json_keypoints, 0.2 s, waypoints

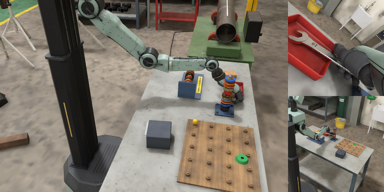R 835 69 -13, 0 -8 -100, 100 -4 0, 0, tips 68 120 93, 30 74 110, 6 76 115, -16 72 110. Base. Camera 694 -1270 894, -22 80 -56, 97 25 -2
{"arm": {"points": [835.4, 78.5, 106.7, 824.9, 69.7, -12.9, 844.9, 68.9, -12.9], "thumb": [67.7, 119.5, 93.3], "index": [29.8, 74.3, 109.7], "middle": [6.3, 75.7, 115.2], "ring": [-16.3, 71.8, 110.0]}, "base": [0.0, 0.0, 0.000]}

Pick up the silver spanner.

{"arm": {"points": [837.1, 78.5, 104.8, 826.8, 70.3, -14.9, 846.8, 69.4, -14.9], "thumb": [65.9, 119.3, 93.1], "index": [28.8, 70.3, 105.7], "middle": [6.3, 71.7, 110.2], "ring": [-16.3, 67.8, 106.0]}, "base": [1.1, 0.0, 0.000]}
